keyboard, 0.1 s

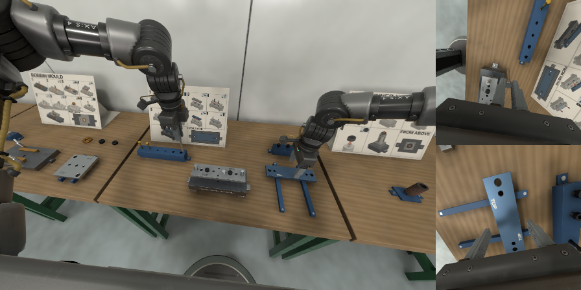R 323 506 362, 0 100 0, 14 0 99, 76. L -143 360 397, -1 100 0, 14 0 99, 13. Base. Camera 578, 0 72 70, 100 0 0

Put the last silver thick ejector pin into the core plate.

L> d17 r1 s10 x3
